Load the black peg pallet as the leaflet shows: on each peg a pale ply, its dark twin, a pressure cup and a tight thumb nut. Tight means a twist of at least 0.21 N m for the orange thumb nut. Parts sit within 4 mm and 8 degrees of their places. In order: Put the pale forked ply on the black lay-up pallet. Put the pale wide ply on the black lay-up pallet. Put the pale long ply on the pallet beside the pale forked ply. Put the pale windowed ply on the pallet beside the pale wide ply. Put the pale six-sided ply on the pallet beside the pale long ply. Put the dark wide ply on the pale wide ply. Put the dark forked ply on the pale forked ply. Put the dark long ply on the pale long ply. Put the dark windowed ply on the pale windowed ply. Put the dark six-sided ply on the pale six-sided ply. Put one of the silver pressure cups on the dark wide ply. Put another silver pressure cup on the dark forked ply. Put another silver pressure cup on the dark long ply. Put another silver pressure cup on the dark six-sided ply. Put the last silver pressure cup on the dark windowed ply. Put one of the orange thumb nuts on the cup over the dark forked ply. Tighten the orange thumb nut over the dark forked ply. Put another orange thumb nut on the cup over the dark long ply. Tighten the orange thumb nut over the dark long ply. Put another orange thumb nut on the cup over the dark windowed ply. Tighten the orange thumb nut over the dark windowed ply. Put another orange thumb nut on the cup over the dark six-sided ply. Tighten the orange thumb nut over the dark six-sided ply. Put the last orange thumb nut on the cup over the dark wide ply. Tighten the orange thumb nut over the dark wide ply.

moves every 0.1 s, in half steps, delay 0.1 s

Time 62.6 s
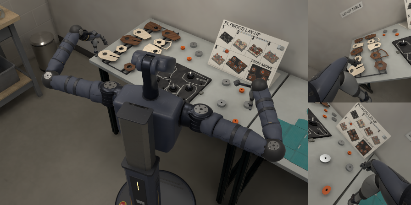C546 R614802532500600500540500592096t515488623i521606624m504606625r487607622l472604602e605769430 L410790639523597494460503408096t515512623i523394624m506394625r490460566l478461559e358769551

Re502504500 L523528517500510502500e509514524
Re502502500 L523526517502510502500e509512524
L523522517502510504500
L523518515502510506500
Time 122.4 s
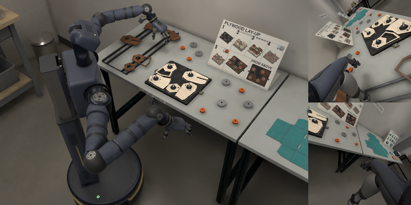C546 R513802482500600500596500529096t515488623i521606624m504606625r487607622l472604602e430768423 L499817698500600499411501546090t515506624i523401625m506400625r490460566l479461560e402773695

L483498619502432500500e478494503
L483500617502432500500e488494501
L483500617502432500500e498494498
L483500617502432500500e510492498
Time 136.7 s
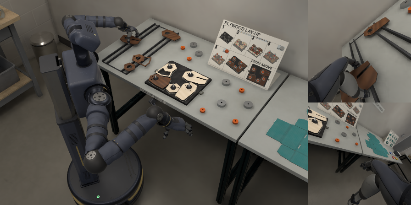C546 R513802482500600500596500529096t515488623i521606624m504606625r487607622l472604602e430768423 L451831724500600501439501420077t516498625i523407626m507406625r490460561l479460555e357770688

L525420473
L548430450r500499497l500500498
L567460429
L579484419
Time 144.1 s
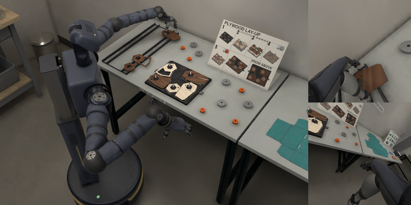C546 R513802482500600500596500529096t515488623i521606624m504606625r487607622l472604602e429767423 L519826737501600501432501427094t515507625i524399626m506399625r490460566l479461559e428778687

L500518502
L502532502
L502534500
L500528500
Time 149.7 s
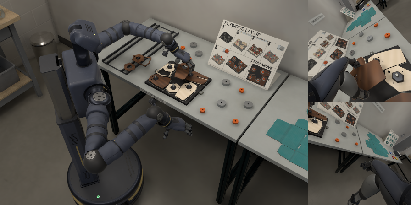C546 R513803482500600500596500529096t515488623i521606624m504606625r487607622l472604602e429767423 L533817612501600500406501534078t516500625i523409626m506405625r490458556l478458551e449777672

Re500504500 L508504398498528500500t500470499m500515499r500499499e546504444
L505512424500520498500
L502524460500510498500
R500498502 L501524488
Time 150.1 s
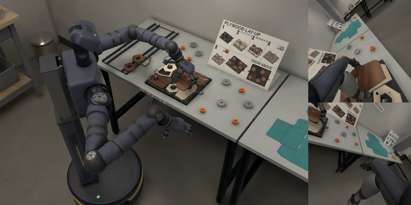C546 R513803482500600500596500529096t515488623i521606624m504606625r487607622l472604602e429768423 L535818589501600500415501552078t515500625i524409626m506405625r490457556l478458551e459778661

L500514498
hold
L500500500500502500500
hold
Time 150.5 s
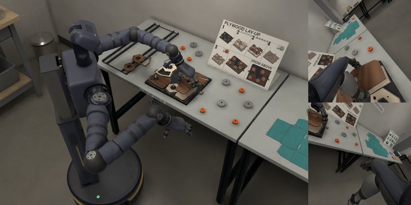C546 R513802482500600500596500529096t515488623i521606624m504606625r487607622l472604602e430768423 L535822588501600499416501554078t515500625i524409626m506405625r490457556l478458551e459780659

hold
hold
hold
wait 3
L500518502
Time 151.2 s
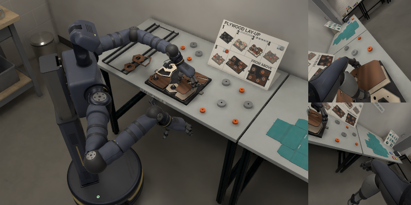C546 R513802482500600500596500529096t515488623i521606624m504606625r487607622l472604602e430768423 L535822588501600499416501554078t515500625i524409626m506405625r490457556l478458551e459780659

L500536502498500502500
L500540502498500504500
L500532500502500504500
L500524498504500506500
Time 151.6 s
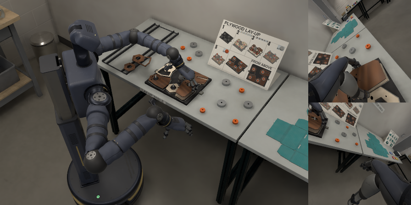C546 R513802482500600500596500529096t515488623i521606624m504606625r487607622l472604602e430768423 L535828588499600499416500554078t515500625i524409626m506405625r490457556l478458551e459783659

L500518498504500508500
L500510498
hold
L500500502
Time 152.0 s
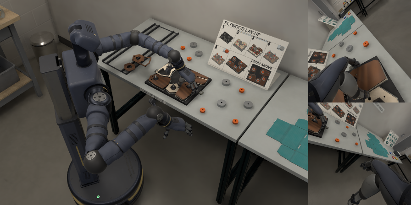C546 R513802482500600500596500529096t515488623i521606624m504606625r487607622l472604602e430768423 L535832587495600501416495554078t515500625i524409626m506405625r490457556l478458551e460784657

hold
Lt501478500i499512500m500512499
Lt500493500i500504500m500504500
Lt500501500i500499500m500499500
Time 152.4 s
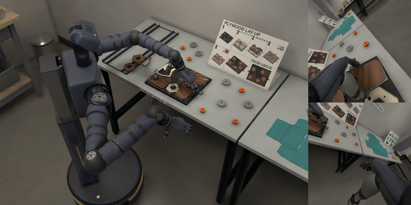C546 R513802482500600500596500529096t515488623i521606624m504606625r487607622l472604602e430768423 L535832587495600501416495554078t515500625i524409625m507405625r490457556l478458551e460784657

Lt500502500i500498500m500498500
L500494502t500503500i500497500m500497500
L498472502t500503500i500496500m500496500
L494448506500496500500
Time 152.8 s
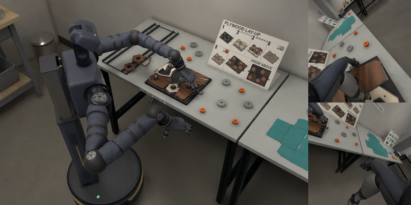C546 R513802482500600500596500529096t515488623i521606624m504606625r487607622l472604602e430768423 L535829588495600501416495554086t515504624i524405625m507401625r490457556l478458551e460783657

L479434523500486500500i500496500m500499500r500501504l500501503e485460529
L462434546500476500500t500501500i500497500r500501503e470454549
Re498504500 L443458568500466498500t500501500r500502506l501502506e449472564
L430486585500458498500r500501504l500501503e435488575
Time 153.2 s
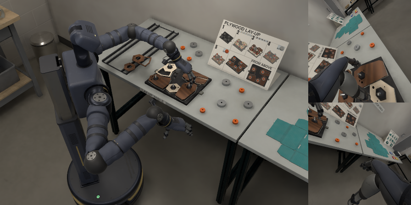C546 R513803482500600500596500529096t515488623i521606624m504606625r487607622l472604602e430768423 L529817595496600501409496542091t515506624i524400625m507400625r490458559l478459554e457776663

Re500496500 L424498591500454500500r500500504l500500503
L424502591500452500500r500500503l500500502
L424500589500454500500
L424502589500454500500r500500502
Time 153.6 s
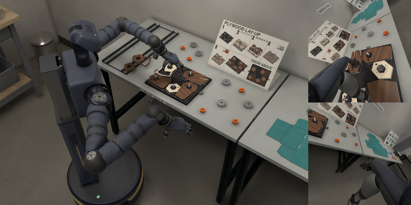C546 R513802482500600500596500529096t515488623i521606624m504606625r487607622l472604602e430768423 L510817617498600499400498504091t515506624i524400625m507400625r490459564l478460558e436774682

L426500591502452500500r500500502l501500501
L424502591502452500500r500501501
L424502591502454500500
L424502591502454502500l500501501
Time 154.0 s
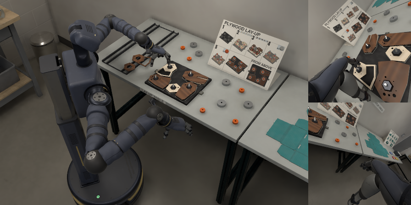C546 R513802482500600500596500529096t515488623i521606624m504606625r487607622l472604602e430768423 L493817637500600499405500468091t515506624i524400625m507400625r490460566l479460559e417774692

L424500591502454502500
L424500591502452500500
L424502591502452500500
L426504589502454500500
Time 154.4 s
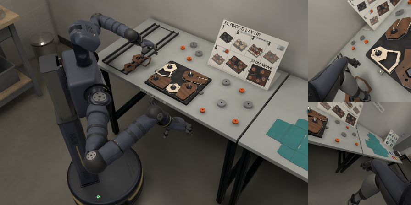C546 R513802482500600500596500529096t515488623i521606624m504606625r487607622l472604602e430768423 L476817657501600500423500436091t515506624i524400625m507400625r490460566l479461560e396774695

L437520575502462502500
L452536558502470502500
L475542533500482502500
L493538512500494500500
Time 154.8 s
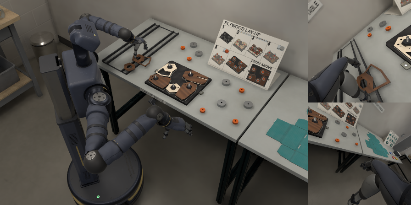C546 R513802482500600500596500529096t515488623i521606624m504606625r487607622l472604602e430768423 L465823670501600500440501420091t515506624i524400625m507400625r490460566l479461560e382774695

L500524502
L498508500
hold
hold
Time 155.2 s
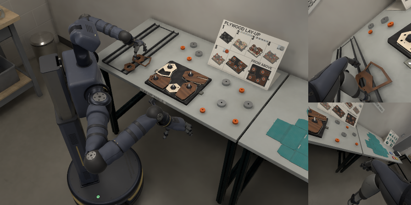C546 R513802482500600500596500529096t515488623i521606624m504606625r487607622l472604602e430768423 L465826670501600500440501420091t515506624i524400625m507400625r490460566l479461560e381775695

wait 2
L502500498
hold
L502500498
hold
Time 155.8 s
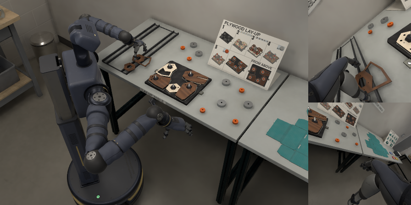C546 R513802482500600500596500529096t515488623i521606624m504606625r487607622l472604602e430768423 L465826670501600501440501420091t515506624i524400625m507400625r490460566l479461560e382775695

hold
hold
L498516502t500496501i500502500m500502500
L496534504t500492501i500504501m500504500r500499498l500499498
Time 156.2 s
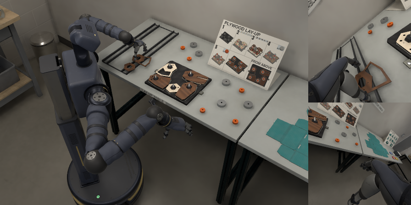C546 R513802482500600500596500529096t515488623i521606624m504606625r487607622l472604602e430768423 L465827670501600501440501420090t515505625i524401625m507400625r490460566l479461560e382775695

L496536502t500499500i500501500m500501500r500499500l500499500
L498528500t500503499i500499500r500500501
L500522500l500500501
L500514500
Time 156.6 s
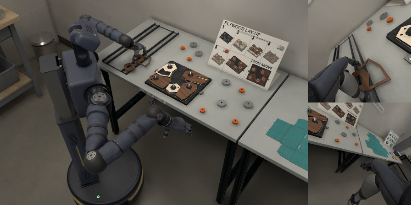C546 R513802482500600500596500529096t515488623i521606624m504606625r487607622l472604602e430768423 L465834670501600500440501420088t515504624i524401626m507402625r490460566l478460560e382776695

L500506500
L500502500
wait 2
Lt500495500i500503500m500504500
Lt500494500i500504500m500505500
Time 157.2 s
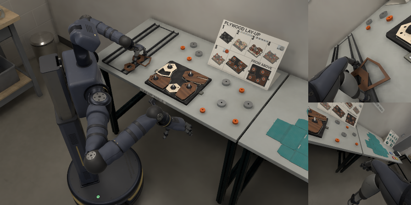C546 R513802482500600500596500529096t515488623i521606624m504606625r487607622l472604602e430768423 L465835670501600501440501420089t515505624i524401626m507402625r490460566l478461560e382776695

Lt500494500i500504500m500505500
Lt500494500i500504500m500505500
Lt500494500i500504500m500505500
Lt500498500i500499500m500501500
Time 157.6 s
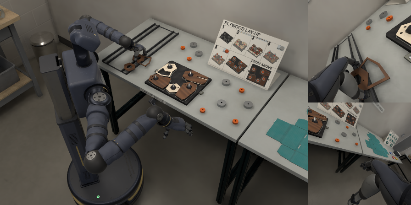C546 R513802482500600500596500529096t515488623i521606624m504606625r487607622l472604602e430768423 L465835670501600501440501420077t515499624i524406626m507407625r490460566l478461560e382776695

Lt500487501i500504501m500505500r500500498l501500499
Lt501475499i499510501m499511499r500500497l501500497
L500496500t502469497i499515500m499515498
L500472500m499516498r500500497l500500497
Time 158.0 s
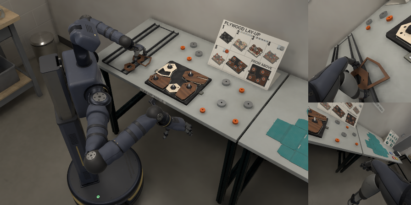C546 R513802482500600500596500529096t515488623i521606624m504606625r487607622l472604602e430768423 L465835670501600501440501420074t515496624i524407626m507407625r490460565l479460558e382776695

L502446498500502502500t501470497i500516500m500517498r500500497
L510424492502514502500r500500497l500500498
L525416481500528500500i500515501r500500497l501499498e510480502
L545444470500546500500e518486503
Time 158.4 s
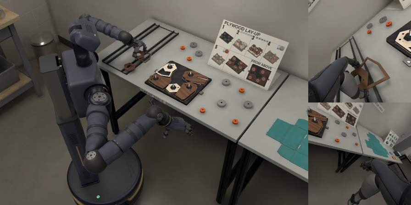C546 R513802482500600500596500529096t515488623i521606624m504606625r487607622l472604602e430767423 L467822669500600501434501425073t515496625i524408625m507408625r491460560l479460555e382773695

L560478461500560500500r500499497l500499498e526496505
L564496457500566500500e532502503
L564500457500568500500e532502503
L562502457498568500500t502470497r499499499l500499498e538504500
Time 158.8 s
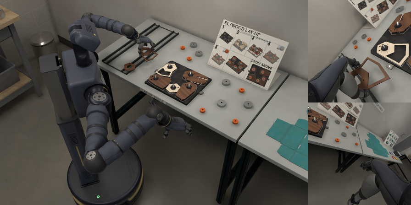C546 R513802482500600500596500529096t515488623i521606624m504606625r487607622l472604602e430768423 L478817662500600501410501456073t515496625i524408626m507408625r491459558l479459553e388773695

L562500457498566498500e544500500
L564500457500566498500e552502498
L564502457500566498500r500499499
L566502457498566500500
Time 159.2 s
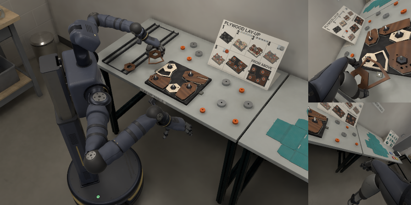C546 R513802482500600500596500529096t515488623i521606624m504606625r487607622l472604602e430768423 L494816651500600501401500512073t515496625i524408626m507408625r490458557l478458551e402774695

L564502457498566500500
L558502459500562498500
L551506466500554498500
L531520481500534498500
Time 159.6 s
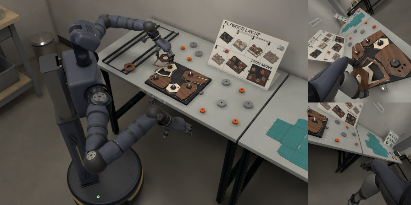C546 R513802482500600500596500529096t515488623i521606624m504606625r487607622l472604602e430768423 L506817643500600500415500553073t515496625i524408626m507408625r490458556l478458551e415775692

L514532491500516498500
L502522498
hold
L500500500
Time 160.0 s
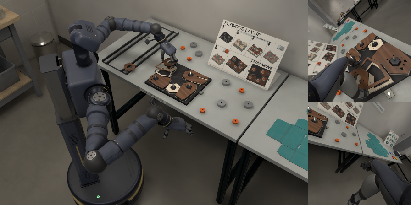C546 R513802482500600500596500529096t515488623i521606624m504606625r487607622l472604602e430768423 L510822640501600500425501566073t515496625i524408626m507408625r490458556l478458551e421778690

hold
L502502500
L500518502500498502500
L498534502498498504500
